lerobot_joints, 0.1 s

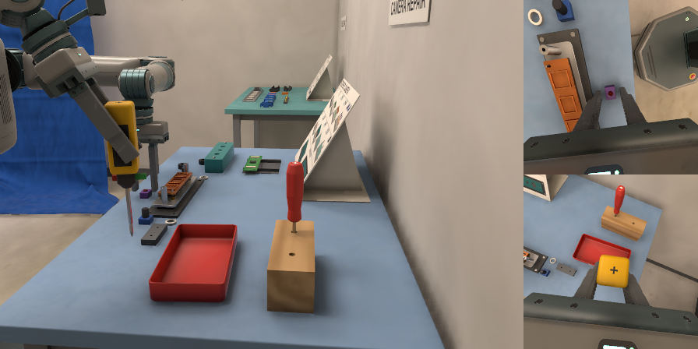R joints 109 85 -85 117 -93 83 -151, 552 -502 232, 52 4 -85, 8 -100 0, 42. L joints 87 8 -90 105 88 -91 -4, 494 -75 29, 0 0 -100, -98 19 0, 40. Torso joints 571. Camera 695 -1205 402, 8 95 -30, 100 -9 0
{"right_j1.pos": 109.2, "right_j2.pos": 84.5, "right_j3.pos": -85.3, "right_j4.pos": 117.1, "right_j5.pos": -92.7, "right_j6.pos": 82.6, "right_j7.pos": -151.2, "right_grip.pos": 33, "left_j1.pos": 87.4, "left_j2.pos": 7.7, "left_j3.pos": -89.6, "left_j4.pos": 104.6, "left_j5.pos": 87.5, "left_j6.pos": -90.7, "left_j7.pos": -4.1, "left_grip.pos": 31, "t1.pos": 571.3}

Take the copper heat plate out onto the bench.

{"right_j1.pos": 109.2, "right_j2.pos": 84.5, "right_j3.pos": -85.3, "right_j4.pos": 117.1, "right_j5.pos": -92.6, "right_j6.pos": 82.7, "right_j7.pos": -151.2, "right_grip.pos": 25, "left_j1.pos": 90.6, "left_j2.pos": 7.1, "left_j3.pos": -86.8, "left_j4.pos": 100.6, "left_j5.pos": 91.1, "left_j6.pos": -93.2, "left_j7.pos": -7.4, "left_grip.pos": 31, "t1.pos": 571.4}
